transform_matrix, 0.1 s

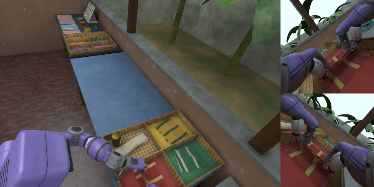R 593 -58 66, 33 10 -94, 90 27 34, 0, tips 16 42 123, 22 55 126, 4 54 124, -13 49 121. L 592 63 67, 32 -11 -94, -90 28 -34, 0, tips 15 -42 124, 22 -55 126, 4 -54 125, -13 -49 121. Base. Camera 318 -232 1025, 40 64 -66, 89 -44 11
right matrix: -0.285 0.902 0.325 0.593 0.959 0.266 0.100 -0.058 0.003 0.340 -0.940 0.066; gripper: 0.000; thumb: 0.016 0.042 0.123; index: 0.022 0.055 0.126; middle: 0.004 0.054 0.124; ring: -0.013 0.049 0.121
left matrix: -0.302 -0.896 0.324 0.592 -0.953 0.283 -0.106 0.063 0.003 -0.341 -0.940 0.067; gripper: 0.000; thumb: 0.015 -0.042 0.124; index: 0.022 -0.055 0.126; middle: 0.004 -0.054 0.125; ring: -0.013 -0.049 0.121
base: 0.000 0.000 0.000

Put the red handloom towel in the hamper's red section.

right matrix: -0.279 0.903 0.326 0.584 0.960 0.261 0.098 -0.060 0.003 0.340 -0.940 0.057; thumb: 0.017 0.058 0.116; index: 0.020 0.044 0.121; middle: 0.005 0.050 0.122
left matrix: -0.308 -0.895 0.324 0.582 -0.951 0.288 -0.108 0.062 0.003 -0.341 -0.940 0.057; thumb: 0.017 -0.059 0.117; index: 0.020 -0.042 0.121; middle: 0.004 -0.050 0.123
